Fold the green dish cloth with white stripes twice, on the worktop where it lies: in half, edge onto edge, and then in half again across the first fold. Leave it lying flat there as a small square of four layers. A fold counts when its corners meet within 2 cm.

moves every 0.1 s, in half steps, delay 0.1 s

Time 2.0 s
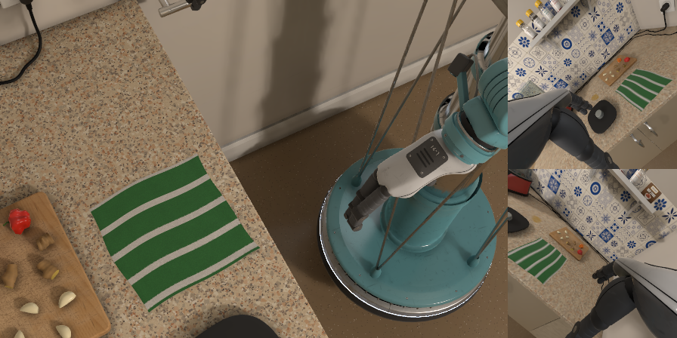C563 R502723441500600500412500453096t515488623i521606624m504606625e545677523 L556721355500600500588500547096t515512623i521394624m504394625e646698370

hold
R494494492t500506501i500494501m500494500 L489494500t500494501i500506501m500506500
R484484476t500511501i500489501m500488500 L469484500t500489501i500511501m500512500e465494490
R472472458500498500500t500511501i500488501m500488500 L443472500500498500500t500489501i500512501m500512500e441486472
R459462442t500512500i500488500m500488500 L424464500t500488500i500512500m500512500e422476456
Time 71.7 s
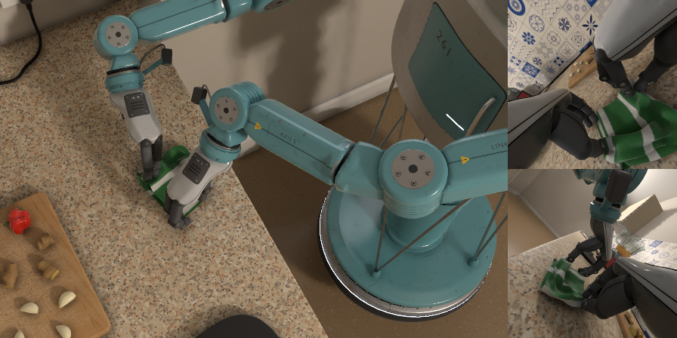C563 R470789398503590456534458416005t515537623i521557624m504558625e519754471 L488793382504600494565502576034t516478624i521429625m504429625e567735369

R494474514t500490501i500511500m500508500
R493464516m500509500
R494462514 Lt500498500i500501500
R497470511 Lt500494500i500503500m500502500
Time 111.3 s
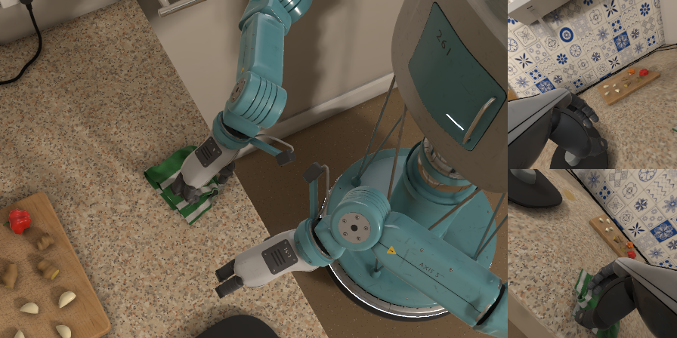C563 R495791390504599509415508449041t515519625i521575626m504575625e524760468 L509762343472595512582517554031t515476625i522430626m504430625e607726315

hold
hold
Rt500506500i500494500m500495500
hold
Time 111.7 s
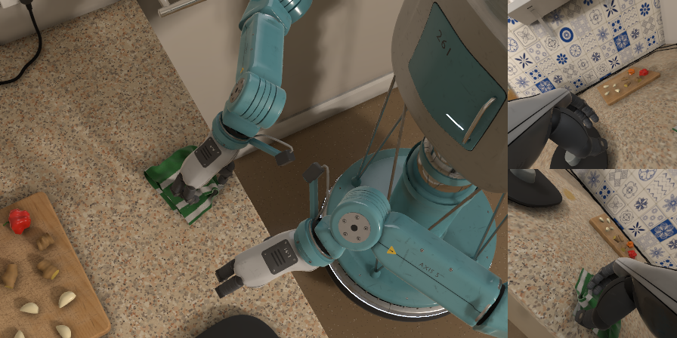C563 R495791390504600509415508449036t515521625i521573626m504573625e524760469 L508762343472595512582517554031t515476625i522430626m504430625e607726315

Ri500494500m500495500
Rt500505500i500493500m500495500
Rt500504500i500493500m500495500
Rt500504500i500493500m500495500
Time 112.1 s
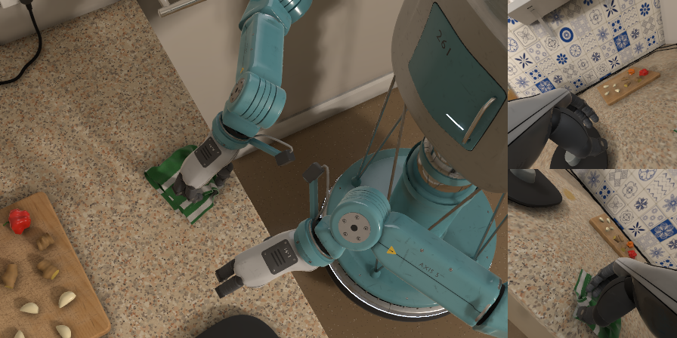C563 R495791390504600509415508449025t516526625i521565626m504567625e524760469 L509762343472595512582517554031t515476625i522430626m504430625e607726315

Rt500505500i500493500m500495500
Rt500505500i500493500m500495500
Rt500505500i500493500m500495500
Rt499505500i500493500m500495500
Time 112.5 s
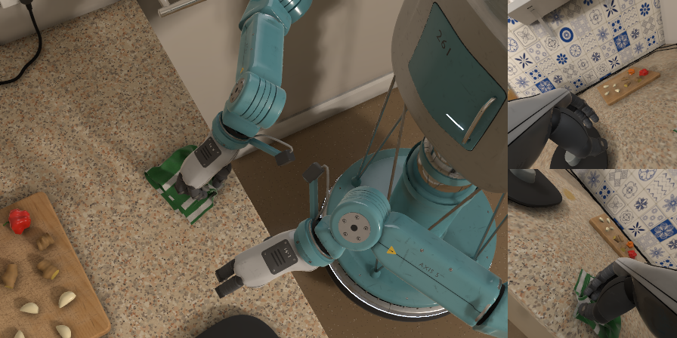C563 R495791390504600509415508449013t516532625i521557626m504561626e524760469 L509762343472595512582517554031t515476625i522430626m504430625e607726315

Rt499505500i500493499m500495500
Rt500505500i500492499m500494500
Rt500506500i500493499m500494500
Rt500506500m500494500
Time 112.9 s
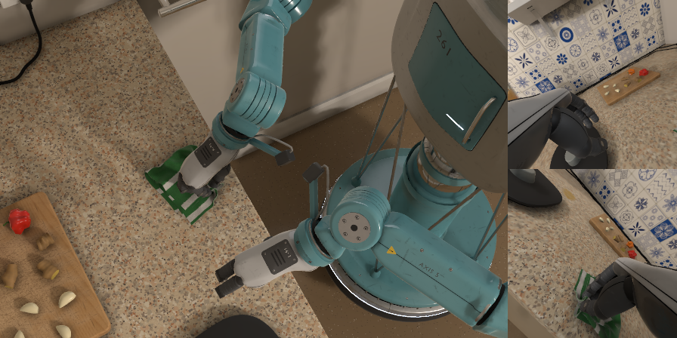C563 R495791390504600509415508449002t515536625i521551626m504555626e524760469 L509762343472595512582517554031t515476625i522430626m504430625e607726315

Rt500508499m500494499
Rt500504499i499498499m500493499
Rt501508498i499496499m500497499
Rt501514496i499492497m500497498
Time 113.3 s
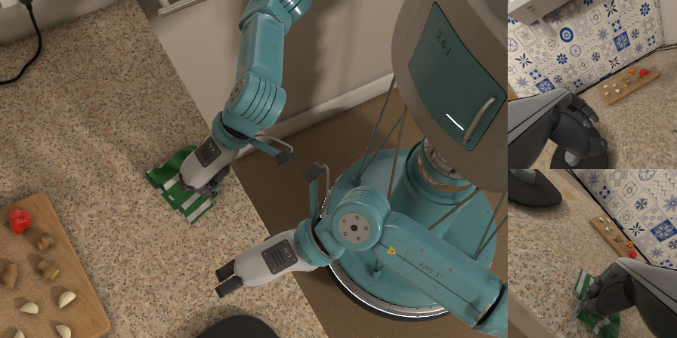C563 R495791390504600509415508449000t515535626i521550625m504551626e524760469 L509762343472595512582517554031t515476625i522430626m504430625e607726315

Rt502519494i499490496m501496497
Rt502520493i499488495m501495497
Ri498488495
hold
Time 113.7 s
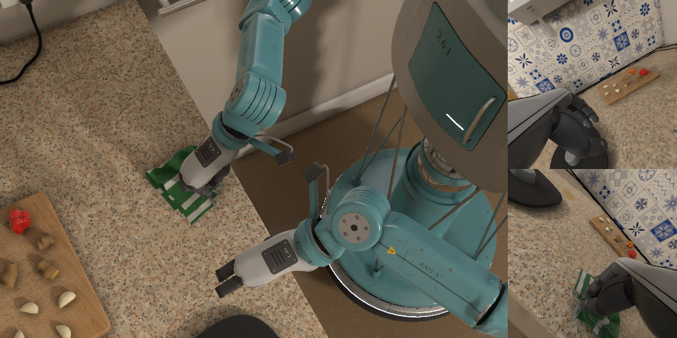C563 R495791390504600509415508449000t515537626i522550626m505552626e524760469 L509762343472595512582517554031t515476625i522430626m504430625e607726315

hold
R499486499499500499500
R496468499496500499500
R494450497490500499500
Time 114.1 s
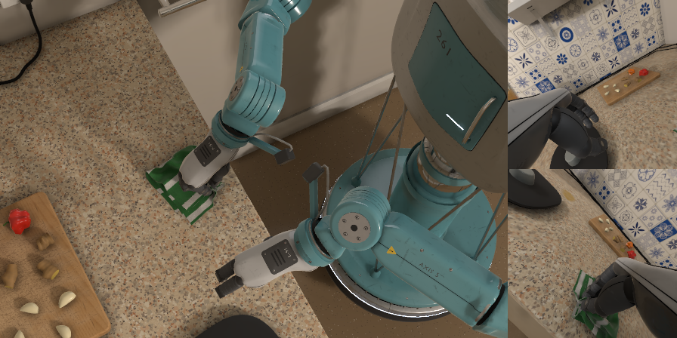C563 R495788390505600507415508448000t514537625i521550626m505552626e523759468 L508762343472595512582517554031t515476625i522430626m504430625e607726315

R490442496484500499500
R483438492479498499500
R477438489476496499500
R475440489472496500500
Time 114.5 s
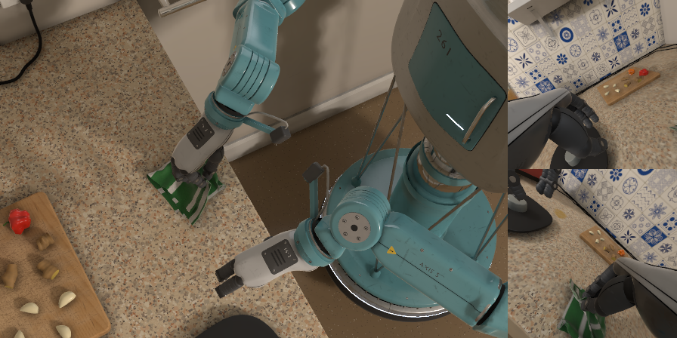C563 R491775388506600494415502447000t514537625i521550626m505552626e521757470 L508762343472595512582517554031t515476625i522430626m504430625e607726315

R473446487469494500500
R477460489473494499500
R483474492482496499500
R492486494489498500500
